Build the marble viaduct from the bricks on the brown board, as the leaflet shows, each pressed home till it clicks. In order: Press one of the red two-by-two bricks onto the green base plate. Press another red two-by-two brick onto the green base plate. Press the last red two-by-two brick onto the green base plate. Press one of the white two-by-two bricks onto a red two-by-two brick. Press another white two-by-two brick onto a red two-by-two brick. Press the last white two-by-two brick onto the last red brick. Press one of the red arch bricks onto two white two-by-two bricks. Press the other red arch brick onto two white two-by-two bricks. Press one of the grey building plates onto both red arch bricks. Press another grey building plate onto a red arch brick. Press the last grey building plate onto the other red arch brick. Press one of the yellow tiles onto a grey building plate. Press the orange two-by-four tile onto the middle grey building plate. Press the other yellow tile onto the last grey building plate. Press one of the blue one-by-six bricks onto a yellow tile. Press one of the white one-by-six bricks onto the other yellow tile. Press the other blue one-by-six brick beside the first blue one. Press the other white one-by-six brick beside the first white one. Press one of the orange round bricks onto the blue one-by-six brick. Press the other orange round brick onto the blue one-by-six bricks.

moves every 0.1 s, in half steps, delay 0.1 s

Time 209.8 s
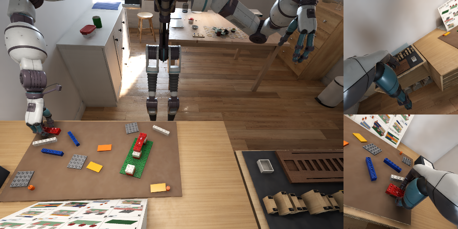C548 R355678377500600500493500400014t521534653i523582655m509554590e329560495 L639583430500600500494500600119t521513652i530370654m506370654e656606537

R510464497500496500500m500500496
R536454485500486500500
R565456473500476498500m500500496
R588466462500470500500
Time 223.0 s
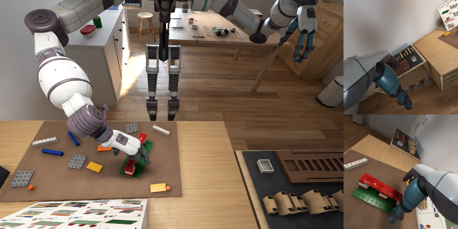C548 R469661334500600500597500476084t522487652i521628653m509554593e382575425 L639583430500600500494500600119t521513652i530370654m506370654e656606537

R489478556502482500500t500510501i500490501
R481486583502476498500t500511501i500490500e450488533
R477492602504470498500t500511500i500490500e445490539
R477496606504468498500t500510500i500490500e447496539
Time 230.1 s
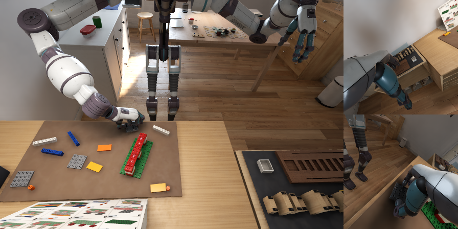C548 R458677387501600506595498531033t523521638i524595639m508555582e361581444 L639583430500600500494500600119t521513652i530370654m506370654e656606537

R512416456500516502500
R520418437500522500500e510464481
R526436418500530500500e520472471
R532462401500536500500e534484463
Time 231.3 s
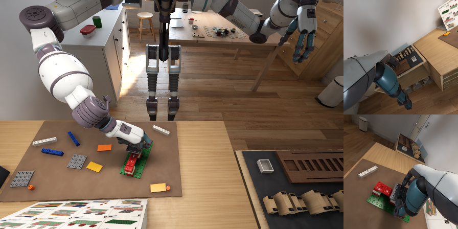C548 R471660346502600506598499479033t523521638i524595639m508555582e376573429 L639583430500600500494500600119t521513652i530370654m506370654e656606537

R498508500
R498508502
hold
R500502500
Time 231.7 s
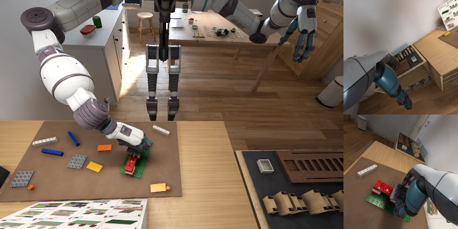C548 R471662346502600505598499479033t523521638i524595639m508555582e377574429 L639583430500600500494500600119t521513652i530370654m506370654e656606537

R500502500
hold
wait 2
R500508500504500499500
R502516500508500499500
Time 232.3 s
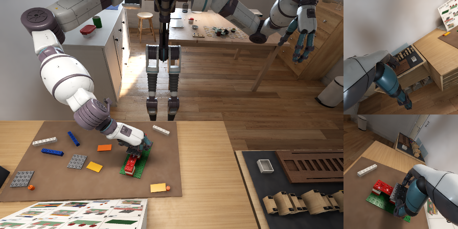C548 R471662346502600505598499479033t523521638i524595639m508555582e377575429 L639583430500600500494500600119t521513652i530370654m506370654e656606537

R502516500508500499500
R502508498
hold
R498504502
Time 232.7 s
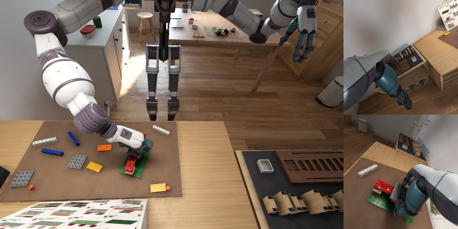C548 R471665346503599510598499478033t524521638i524595639m508555582e379577428 L639583430500600500494500600119t521513652i530370654m506370654e656606537

R498506502
R500508500
hold
hold
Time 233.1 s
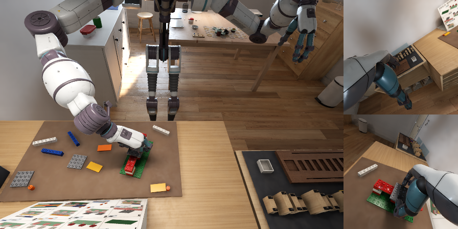C548 R471665346503599510598499478033t524521638i524595638m508555582e379577428 L639583430500600500494500600119t521513652i530370654m506370654e656606537

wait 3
R498504500t499502500i500498500
R498500500t500501500i500499500
R500498500t500499501i500501501
R500496500t499499501i500501502
R500490500t498498503i499502503
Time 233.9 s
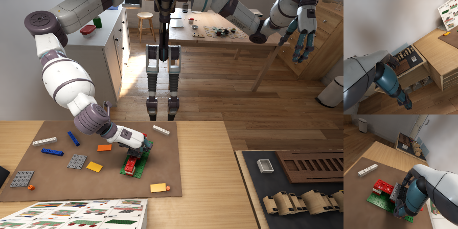C548 R471665346503599510598499478034t523521638i524595639m508555582e379577428 L639583430500600500494500600119t521513652i530370654m506370654e656606537

R500484500t499497506i499503506m500500503
R500480500m500500507
R499480496m500500508e496484499
Rm500500507
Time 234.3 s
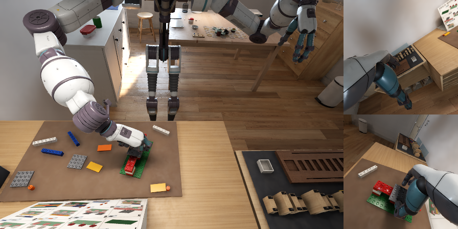C548 R471662346503599510598499479039t522517643i523599645m508555585e378576428 L639583430500600500494500600119t521513652i530370654m506370654e656606537

R502496498
Rm500500503
hold
Rt500502496i500498497
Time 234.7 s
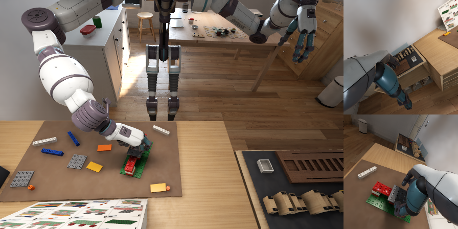C548 R471660345503599510598499479039t522517644i523599645m508554592e378574427 L639583430500600500494500600119t521513652i530370654m506370654e656606537

R500502500498500500500t501505491i501495492
R500504500496500501500t502508490i502492491
R500506500496500501500t501510493i502491493
R500504500496500499500t501510497i502490497
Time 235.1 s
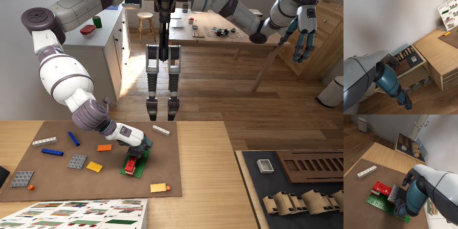C548 R471661345502600508598499479029t524524635i524591637m508554593e378574428 L639583430500600500494500600119t521513652i530370654m506370654e656606537

R500504500t500508499i501491499
R500504500496500501500i501491500
R500506500496500501500t500503500i501490500
R500504500496500501500t500505500i501490500
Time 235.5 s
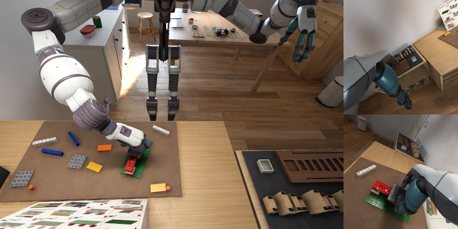C548 R471661345503600505598498479014t524533633i526580635m508554593e377575428 L639583430500600500494500600119t521513652i530370654m506370654e656606537

R500506500496502501500t500508500i500495500
R500504500496502501500t500509500i500496500
R500504502496500501500t500505500i500499500
R500504502t501497499i501496499m500500499
